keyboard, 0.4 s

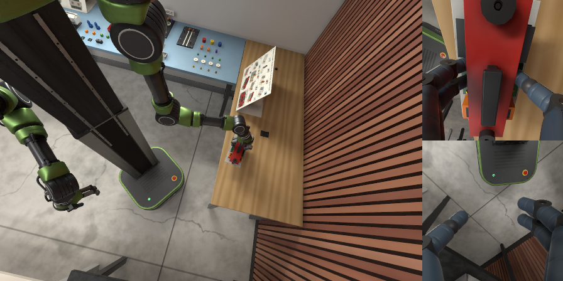R -471 902 76, 9 99 14, 70 -16 69, 62, tips 0 -40 145, 12 39 146, -12 39 146. L 283 977 393, 0 100 0, 92 0 -39, 47, tips 0 32 145, 12 -32 146, -12 -31 146. Base. Camera 1069, 10 91 40, 99 -11 0

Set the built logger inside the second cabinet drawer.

L> a11 r74 s43 e8 x15 index 0 1 0 middle 0 1 0
